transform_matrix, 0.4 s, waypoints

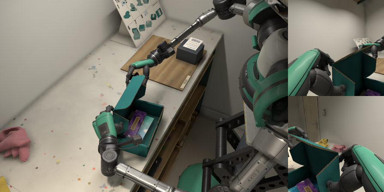R 495 -93 160, 5 75 -66, 86 30 41, 28, tips 15 17 124, 15 77 126, 7 44 74, -10 40 66, -21 39 59. L 513 105 182, -5 -81 -59, -63 49 -61, 28, tips 15 -17 124, 15 -77 125, 6 -43 74, -9 -40 66, -22 -39 60. Base. Camera 297 708 906, 14 -70 -70, -98 -22 2
right matrix: -0.505 0.861 0.054 0.495 0.590 0.299 0.750 -0.093 0.630 0.411 -0.659 0.160; gripper: 0.028; thumb: 0.015 0.017 0.124; index: 0.015 0.077 0.126; middle: 0.007 0.044 0.074; ring: -0.010 0.040 0.066; little: -0.021 0.039 0.059
left matrix: -0.776 -0.628 -0.051 0.513 -0.340 0.485 -0.806 0.105 0.531 -0.608 -0.590 0.182; gripper: 0.028; thumb: 0.015 -0.017 0.124; index: 0.015 -0.077 0.125; middle: 0.006 -0.043 0.074; ring: -0.009 -0.040 0.066; little: -0.022 -0.039 0.060
base: 0.000 0.000 0.000

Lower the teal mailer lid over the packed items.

right matrix: -0.521 0.854 0.022 0.494 0.587 0.339 0.735 -0.086 0.620 0.395 -0.678 0.160; gripper: 0.026; thumb: 0.017 0.019 0.124
left matrix: -0.798 -0.589 -0.130 0.513 -0.354 0.632 -0.689 0.102 0.488 -0.504 -0.713 0.179; gripper: 0.027; thumb: 0.016 -0.018 0.125; index: 0.015 -0.076 0.125; little: -0.021 -0.039 0.060
